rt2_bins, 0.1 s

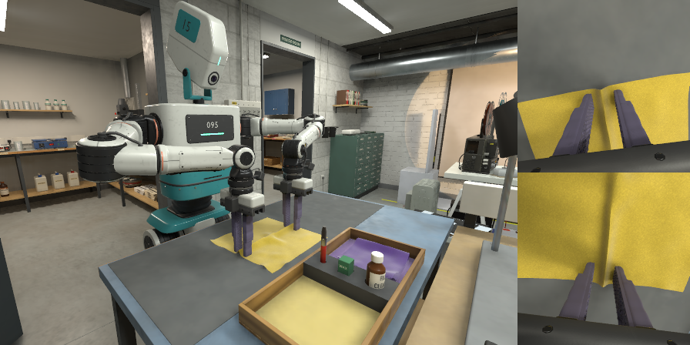R 415 -108 15, 0 0 -100, 100 0 0, 28. L 415 118 15, 0 0 -100, 100 0 0, 30. Base. Camera 892 -532 364, -68 70 -20, 72 70 -1

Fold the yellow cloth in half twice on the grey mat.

0 128 128 128 128 128 128 206 129 129 127 128 128 128 200 128 128 128
